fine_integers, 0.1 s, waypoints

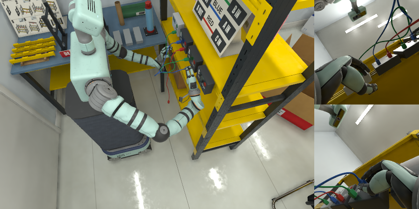R 511 -103 1066, 3 100 7, -1 -7 100, 9, tips 13 28 104, 18 49 105, 3 50 106. L 510 177 948, 83 -33 46, 48 -2 -88, 34, tips 13 -16 104, 18 -62 105, 4 -62 105. Base. Camera 229 -717 1829, 8 50 -86, 97 -23 -5
51071,-10290,106643,234,21233,22691,860,1296,2828,10436,1783,4930,10499,315,4966,10551,51030,17697,94816,-6128,10785,-15903,3371,1296,-1593,10445,1767,-6213,10512,378,-6234,10537,0,0,0

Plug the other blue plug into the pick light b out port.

51534,-10263,106701,247,21238,22692,0,1524,4759,9665,1715,3781,10021,333,4203,10288,50993,17653,94815,-6127,10788,-15902,3376,1234,-1589,10414,1766,-6222,10545,419,-6212,10549,-7,21,0
